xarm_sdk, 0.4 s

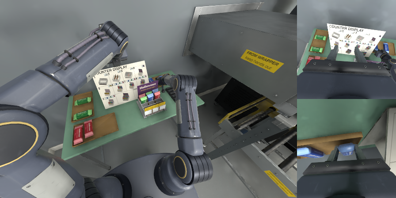R 766 -283 894, 68 22 -70, -21 97 10, 49. L 565 22 1268, 69 16 -71, 21 -98 -2, 52. Base. Camera 50 -23 1533, 63 -18 -75, -27 -96 0
right.set_servo_cartesian([766.4, -283.0, 894.0, 172.0, 45.2, -173.4])
right.set_gripper_position(379)
left.set_servo_cartesian([564.9, 21.8, 1267.6, -178.4, -45.1, 10.8])
left.set_gripper_position(403)
base.move(0.0, 0.0, 0.0)

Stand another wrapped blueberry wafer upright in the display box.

right.set_servo_cartesian([745.1, -296.9, 958.7, 187.0, 44.5, -152.9])
right.set_gripper_position(302)
left.set_servo_cartesian([564.7, 22.1, 1267.7, -178.4, -45.1, 10.8])
